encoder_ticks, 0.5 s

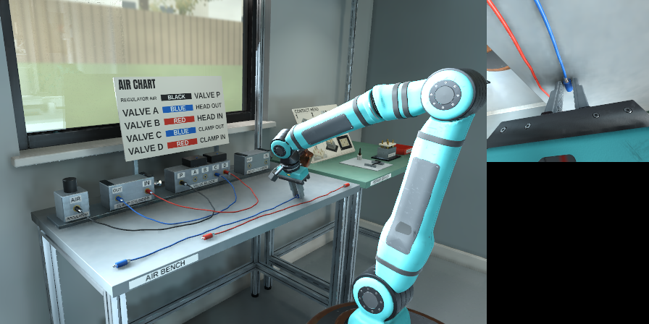R joints 5 -16 132 -26 65 100, 451 -124 17, -2 -40 -91, 100 -6 0, 19. Camera -278 1014 483, 64 -73 -25, -75 -66 1
2104,1870,3549,1748,2792,3183,19

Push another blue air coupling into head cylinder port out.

2106,1871,3550,1748,2790,3182,0
